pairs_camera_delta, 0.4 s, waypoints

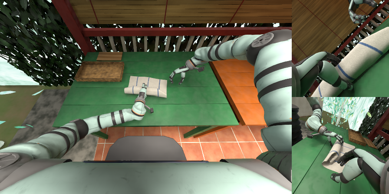R 197 -96 635, -8 81 58, -96 -21 17, 34, tips 13 16 104, 17 62 105, 4 63 105. L -7 -42 687, 9 -18 98, -9 98 19, 66, tips 13 0 105, 17 -78 106, 4 -78 105. Base. Head 0 55. Camera 607, 0 -51 -86

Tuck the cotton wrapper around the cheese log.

R: position x=+0 y=-1 z=+1 rotation rx=-0.1 ry=+0.0 rz=+0.0 grip=+1 thumb thumb_x=+0 thumb_y=-1 thumb_z=+0 index index_x=+0 index_y=+0 index_z=+0 middle middle_x=+0 middle_y=+1 middle_z=+0 | L: position x=+0 y=-1 z=+4 rotation rx=+1.6 ry=+0.0 rz=-0.1 grip=-9 thumb thumb_x=+0 thumb_y=-3 thumb_z=+0 index index_x=+0 index_y=+5 index_z=+0 middle middle_x=+0 middle_y=+8 middle_z=+0 | base forward=+0 left=+0 turn_left=+0.0 | head pan=-0.1 tilt=+0.0
